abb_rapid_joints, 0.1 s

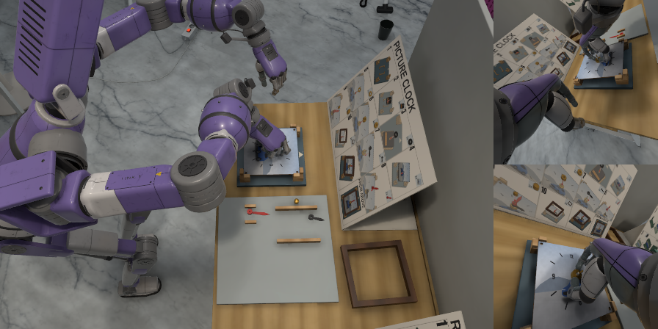R joints 136 15 -109 92 68 -92 120, 582 -40 36, 1 1 -100, 75 -66 0, 10, tips 17 29 107, 18 64 109, 7 45 63, -10 43 56. L joints 113 44 -68 81 96 -69 -27, 616 151 78, 0 -1 -100, -49 87 -1, 16, tips 15 -25 125, 15 -68 125, 6 -43 74, -10 -41 66. Torso joints 304. Base. Camera 441 -651 1043, 6 50 -86, 98 -18 -4
T_ROB_R: MoveAbsJ [136.0,14.5,-108.7,92.4,68.1,-91.8,120.5], vmax, fine, tool0;
T_ROB_R: g_MoveTo 10.4;
T_ROB_R: Set_thumb [17.0,28.9,106.6];
T_ROB_R: Set_index [18.0,63.9,108.5];
T_ROB_R: Set_middle [6.7,44.6,62.9];
T_ROB_R: Set_ring [-9.9,43.3,56.1];
T_ROB_L: MoveAbsJ [113.3,43.5,-68.2,80.9,96.2,-68.9,-27.0], vmax, fine, tool0;
T_ROB_L: g_MoveTo 15.7;
T_ROB_L: Set_thumb [15.0,-25.2,124.5];
T_ROB_L: Set_index [14.7,-68.3,125.4];
T_ROB_L: Set_middle [5.9,-43.4,74.4];
T_ROB_L: Set_ring [-9.7,-40.7,66.0];
Set_torso [304.4];
Set_base [0.0,0.0,0.0];

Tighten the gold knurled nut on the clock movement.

T_ROB_R: MoveAbsJ [137.7,23.4,-110.0,102.0,61.1,-76.4,99.5], vmax, fine, tool0;
T_ROB_R: g_MoveTo 14.2;
T_ROB_R: Set_thumb [16.0,25.9,106.6];
T_ROB_R: Set_index [18.0,66.4,108.6];
T_ROB_R: Set_middle [6.7,44.6,62.8];
T_ROB_R: Set_ring [-9.9,43.4,56.1];
T_ROB_L: MoveAbsJ [113.4,43.5,-68.2,81.0,96.1,-69.0,-26.9], vmax, fine, tool0;
T_ROB_L: g_MoveTo 15.4;
T_ROB_L: Set_thumb [15.3,-25.9,124.6];
T_ROB_L: Set_index [14.4,-68.0,125.3];
T_ROB_L: Set_middle [5.8,-43.6,74.7];
T_ROB_L: Set_ring [-9.7,-40.7,66.1];
Set_torso [303.3];
Set_base [-0.2,-0.1,0.0];
